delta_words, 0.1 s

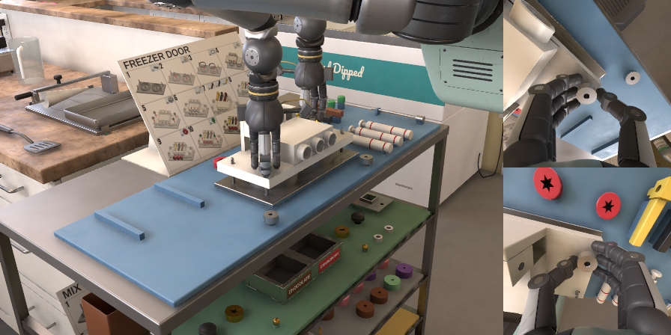R 128 470 1323, 0 100 0, 39 0 92, 24, tips 0 -21 145, 23 15 146, 0 20 147, -23 16 146. L 11 470 1040, 0 100 0, -2 0 -100, 24, tips 0 21 145, 23 -16 146, 0 -21 147, -23 -17 146. Base. Camera 566, -2 42 91, 100 4 0

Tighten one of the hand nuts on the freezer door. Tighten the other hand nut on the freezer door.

R away 1 cw 29 close 15t500505498i500499500m500494499r500499500 L down 1 away 1 cw 30 close 15t500495499i500500500m500506499r500501500 B500500500
